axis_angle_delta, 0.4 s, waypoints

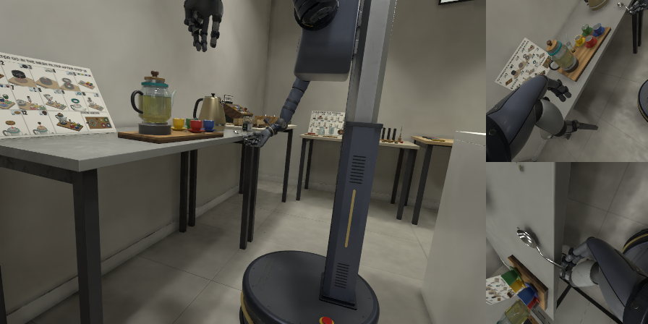R 414 -322 791, 58 81 9, 32 -13 -94, 0, tips 15 42 124, 24 54 125, 6 54 125, -10 42 57, -22 42 51. L 301 381 1090, 0 0 -100, -82 58 0, 47, tips 15 -16 125, 23 -77 125, 6 -77 126, -10 -40 66, -21 -39 59. Base. Camera -29 1023 931, 31 -93 -19, -94 -33 7

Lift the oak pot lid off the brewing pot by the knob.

right position: -0.1 0.0 1.0; thumb: 0.1 0.8 -0.3; index: -0.1 -0.3 -0.1; middle: -0.1 -0.4 -0.2; ring: 0.0 0.0 0.0; little: 0.0 0.0 -0.1
left position: 2.7 -2.0 1.3; rotation: 0.04 -0.11 -0.99 0.5; gripper: 4.7; thumb: 0.0 0.0 0.0; index: 0.0 -0.1 0.1; middle: 0.0 0.0 0.0; ring: 0.0 0.0 -0.1; little: -0.1 0.0 -0.1
